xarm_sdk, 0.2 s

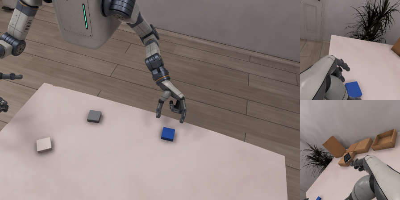R 467 -29 204, -27 93 -24, 96 27 -1, 96, tips 15 -12 123, 21 106 124, 4 106 125, -13 107 122, -28 104 102. L 292 467 77, 79 7 -61, 8 -100 -1, 49, tips 15 -3 124, 15 -90 125, 6 -44 74, -10 -40 66, -21 -39 59. Camera 838 511 782, -64 -15 -75, -31 95 7
right.set_servo_cartesian([467.2, -28.5, 204.4, -177.5, -76.2, 103.4])
right.set_gripper_position(850)
right.move_thumb(14.9, -12.0, 123.1)
right.move_index(21.1, 105.6, 124.2)
right.move_middle(3.9, 106.3, 125.3)
right.move_ring(-12.6, 106.7, 121.6)
right.move_little(-28.2, 104.3, 102.2)
left.set_servo_cartesian([292.1, 466.7, 76.7, -179.2, -52.7, 4.2])
left.set_gripper_position(431)
left.move_thumb(15.0, -3.4, 124.3)
left.move_index(15.2, -90.3, 125.2)
left.move_middle(6.3, -43.9, 74.1)
left.move_ring(-10.2, -39.8, 66.4)
left.move_little(-21.5, -39.1, 59.4)

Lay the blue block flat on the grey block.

right.set_servo_cartesian([467.2, -28.3, 204.1, -177.3, -76.2, 103.3])
left.set_servo_cartesian([280.3, 470.9, 65.8, -179.4, -53.3, 5.3])
left.set_gripper_position(433)
left.move_thumb(15.1, -3.1, 124.3)
left.move_index(15.2, -90.6, 125.2)
left.move_middle(6.3, -44.0, 74.1)
left.move_ring(-10.3, -39.9, 66.6)
left.move_little(-21.0, -39.1, 59.8)
